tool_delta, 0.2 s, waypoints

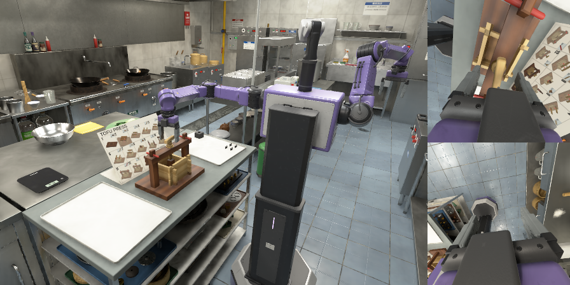R 989 347 1451, 0 100 0, 86 0 -52, 94. L -218 553 1253, 0 100 0, -93 0 37, 79. Base. Camera 805, 1 42 91, 100 -2 0

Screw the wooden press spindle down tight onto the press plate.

R500500500 L500500500500500500499 B500500500
